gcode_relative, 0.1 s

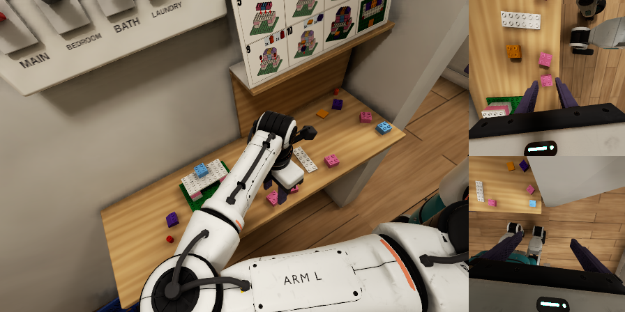R 299 -197 282, 0 0 -100, 0 -100 0, 128. L 333 319 51, 0 0 -100, -97 -23 0, 46. Base. Camera 81 463 652, 56 -13 -82, -39 -91 -13

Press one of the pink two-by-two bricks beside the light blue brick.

G4 P0
